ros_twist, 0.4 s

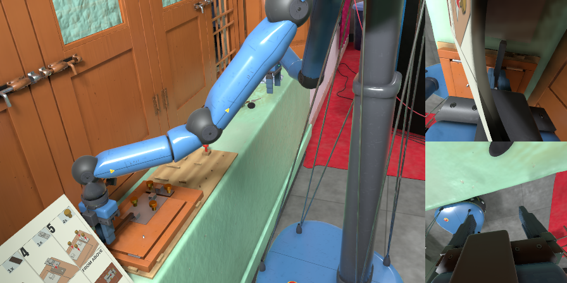R 379 -481 133, 0 0 -100, 0 -100 0, 94. L 473 609 78, -1 -1 -100, 100 5 -1, 12. Base. Camera -230 1166 791, 45 -76 -47, -88 -47 -9

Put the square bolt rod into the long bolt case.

right_twist: {linear: {x: 0.000, y: 0.000, z: 0.000}, angular: {x: 0.00, y: 0.00, z: 0.00}}
right_gripper: {position: 0.094}
left_twist: {linear: {x: 0.001, y: 0.009, z: -0.044}, angular: {x: 0.01, y: -0.01, z: 0.05}}
left_gripper: {position: 0.000}
cmd_vel: {linear: {x: 0.000, y: 0.000}, angular: {z: 0.000}}
